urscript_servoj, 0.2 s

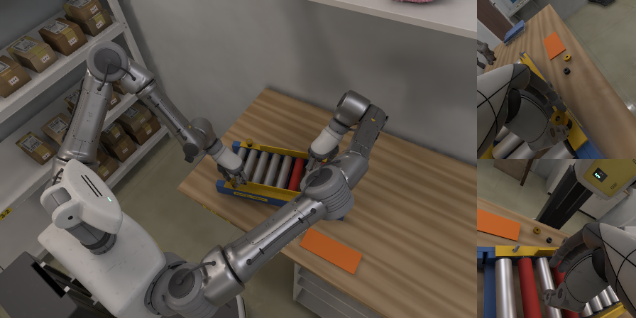R joints 94 44 -111 41 -38 110 29, 666 -264 156, 0 0 -100, -94 34 0, 36, tips 14 24 134, 25 77 135, 7 76 135, -11 43 71. L joints 129 36 -129 127 142 4 -27, 484 -13 98, -2 -1 -100, -13 99 -1, 18, tips 16 -32 134, 26 -66 135, 6 -66 135, -11 -46 60. Torso joints 630. Base. Camera 59 -505 1103, 41 43 -80, 59 -80 -12
servoj([1.6441, 0.7731, -1.9326, 0.7126, -0.6708, 1.9251, 0.5125]) # right
rq_move(167) # right
set_thumb([0.014, 0.024, 0.134]) # right
set_index([0.025, 0.077, 0.135]) # right
set_middle([0.007, 0.076, 0.135]) # right
set_ring([-0.011, 0.043, 0.071]) # right
servoj([2.2507, 0.6288, -2.2564, 2.2121, 2.4795, 0.0639, -0.4639]) # left
rq_move(211) # left
set_thumb([0.016, -0.032, 0.134]) # left
set_index([0.026, -0.066, 0.135]) # left
set_middle([0.006, -0.066, 0.135]) # left
set_ring([-0.011, -0.046, 0.060]) # left
set_torso([0.630])
set_base([0.000, 0.000, 0.0000])

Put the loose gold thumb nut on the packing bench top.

servoj([1.6441, 0.7739, -1.9323, 0.7151, -0.6716, 1.9220, 0.5134]) # right
rq_move(166) # right
set_index([0.026, 0.077, 0.135]) # right
set_ring([-0.011, 0.043, 0.070]) # right
servoj([2.4206, 0.4376, -2.3977, 2.2671, 2.7281, 0.3209, -0.3069]) # left
rq_move(248) # left
set_thumb([0.016, -0.061, 0.122]) # left
set_index([0.023, -0.051, 0.130]) # left
set_middle([0.006, -0.055, 0.129]) # left
set_ring([-0.011, -0.046, 0.061]) # left
set_base([0.000, 0.000, 0.0004])
